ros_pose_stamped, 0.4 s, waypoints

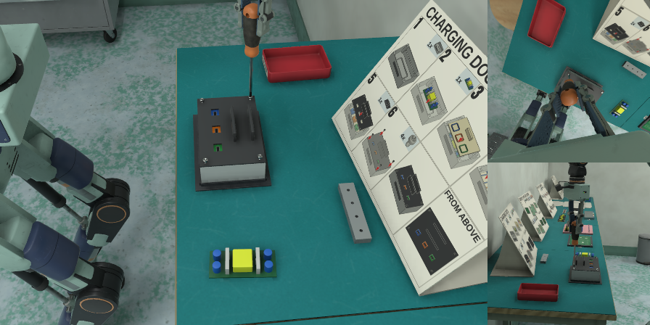R 518 52 238, -1 -1 -100, 70 -71 0, 31. Base. Camera 435 -707 687, 6 67 -74, 100 -8 0
pose: {position: {x: 0.5183, y: 0.0518, z: 0.2385}, orientation: {x: 0.925, y: 0.380, z: -0.006, w: 0.004}}
gripper: {position: 0.0306}
base: {forward: 0.0000, left: 0.0000, turn_left: 0.000}

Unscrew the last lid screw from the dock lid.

pose: {position: {x: 0.5162, y: 0.0533, z: 0.2355}, orientation: {x: 0.643, y: 0.766, z: -0.004, w: 0.005}}
gripper: {position: 0.0003}
base: {forward: 0.0002, left: 0.0000, turn_left: 0.000}
